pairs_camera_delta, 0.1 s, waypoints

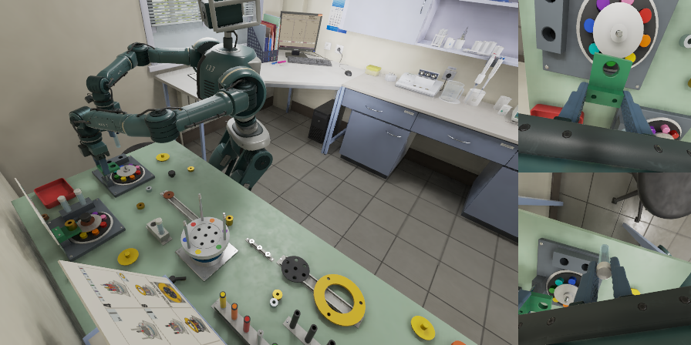R -621 -171 1103, -7 77 63, 19 -62 77, 18. L -592 -18 973, -8 78 62, 75 46 -48, 48. Base. Camera 739, 7 -77 -63

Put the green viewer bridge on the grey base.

R: position x=+0 y=+0 z=+0 rotation rx=-0.4 ry=-0.3 rz=+0.2 grip=-18 | L: position x=+0 y=+5 z=+2 grip=-6 | base forward=+0 left=+0 turn_left=+0.0
